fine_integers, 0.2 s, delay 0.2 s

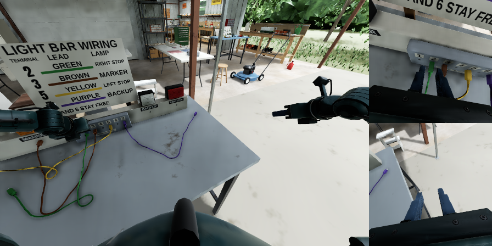R 527 -391 177, 74 10 -67, 14 -99 0, 34. L 516 456 82, 57 29 -77, 46 -89 0, 25. Base. Head 0 40. Camera 115 0 472, 77 0 -64, 0 -100 0
52707,-39109,17673,-28129,-2013,-12582,3374,51589,45592,8178,-27344,-6604,-9940,2474,0,0,0,-9,6968

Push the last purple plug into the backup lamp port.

52685,-39089,17719,-28131,-2011,-12584,3374,45604,42348,14215,-27340,-6614,-9917,2474,24,13,-3,-2,6967
